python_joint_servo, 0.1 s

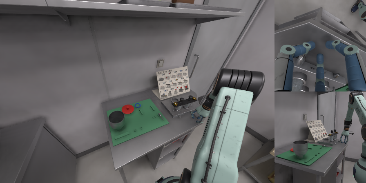R joints 67 39 95 17 42 -162, 217 -498 25, 9 -1 -100, 12 99 0, 28, tips 0 -21 146, 19 11 147, -20 11 147. Torso joints 280. Base. Camera 47 168 665, 70 -39 -60, -49 -87 0
arm.servo_j([1.164, 0.675, 1.658, 0.304, 0.731, -2.832])
arm.gripper.move(0.028)
arm.move_thumb(0.000, -0.021, 0.146)
arm.move_index(0.019, 0.011, 0.147)
arm.move_middle(-0.020, 0.011, 0.147)
torso.move(0.280)
base.move(0.000, 0.000, 0.000)

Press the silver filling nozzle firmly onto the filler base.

arm.servo_j([1.158, 0.679, 1.649, 0.304, 0.734, -2.833])
arm.gripper.move(0.029)
arm.move_thumb(0.000, -0.023, 0.146)
